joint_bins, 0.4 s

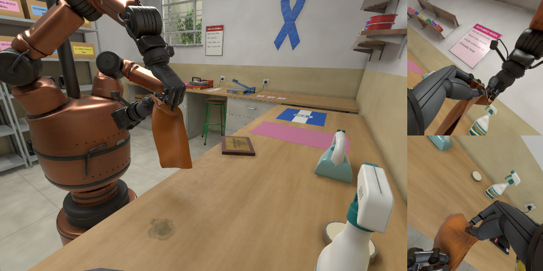R joints -53 62 -65 82 45 44 -9, 577 -24 1124, -23 10 -97, 97 -7 -24, 0, tips 12 28 104, 15 38 104, 5 38 53, -8 36 47. L joints 34 97 50 121 -51 -103 -1, 500 -8 1140, 79 -54 29, -45 -83 -32, 0, tips 12 -31 106, 21 -42 105, 7 -44 107, -8 -36 47. Torso joints 229. Camera 932 -417 1246, -50 79 -36, 84 54 2

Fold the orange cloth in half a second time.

113 154 118 128 118 122 145 0 128 128 128 128 128 128 128 128 128 128 128 128 143 147 122 121 104 133 140 0 128 128 128 128 128 128 128 128 128 128 128 128 129
